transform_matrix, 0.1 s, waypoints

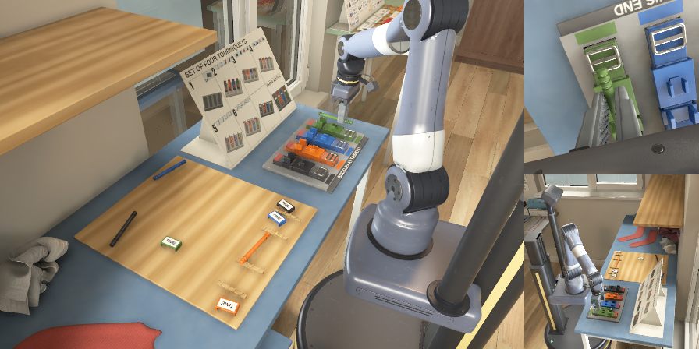R 293 -306 76, 0 0 -100, 15 99 0, 10. Base. Camera 138 769 698, 28 -73 -63, -93 -37 0
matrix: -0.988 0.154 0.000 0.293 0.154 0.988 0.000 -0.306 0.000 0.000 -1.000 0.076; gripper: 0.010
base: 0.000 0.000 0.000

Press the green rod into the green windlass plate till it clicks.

matrix: -0.988 0.154 0.000 0.293 0.154 0.988 0.000 -0.306 0.000 0.000 -1.000 0.075; gripper: 0.000
